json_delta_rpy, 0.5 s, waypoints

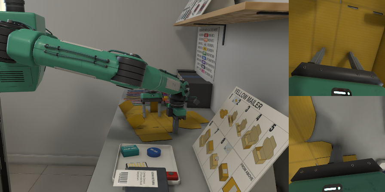R 716 -163 14, 0 0 -100, 0 -100 0, 0. L 674 66 17, 0 -27 -96, -100 1 0, 74. Base. Camera 278 -1143 457, 27 93 -25, 96 -27 3

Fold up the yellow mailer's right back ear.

{"right": {"position": {"x": 0.5, "y": 13.9, "z": 9.2}, "rotation": {"roll": 0.2, "pitch": 0.0, "yaw": 0.2}}, "left": {"position": {"x": 0.3, "y": 1.6, "z": -9.9}, "rotation": {"roll": 0.3, "pitch": -0.1, "yaw": 0.3}}}
